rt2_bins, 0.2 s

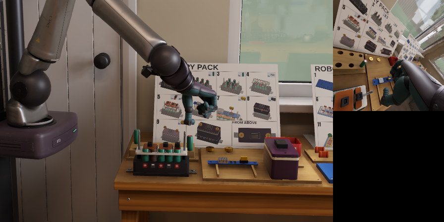R 551 35 136, 16 10 -98, 49 86 17, 27, tips 16 17 106, 16 76 107, 6 44 74, -10 40 66, -21 39 60. Base. Camera 734 -1326 475, -20 96 -22, 98 20 1

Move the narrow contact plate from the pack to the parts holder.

0 120 124 125 119 116 154 182 128 128 128 128 128 128 128 128 128 128 128 128 128 128 128 128 128 128
